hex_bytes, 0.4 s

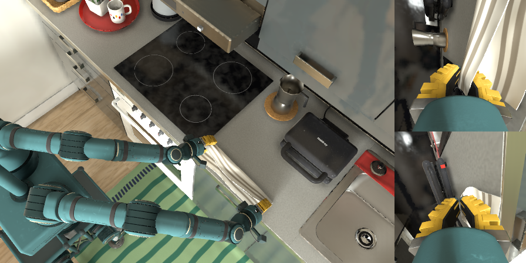R 294 1273 335, 72 39 57, -31 92 -24, 0. L 100 1273 590, 80 38 46, -33 92 -19, 0. Camera 2226, 3 89 45, 100 -3 0

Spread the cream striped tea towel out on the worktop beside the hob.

80B73DA2B7F5868833FFF7EE7A19158168A8847FFF
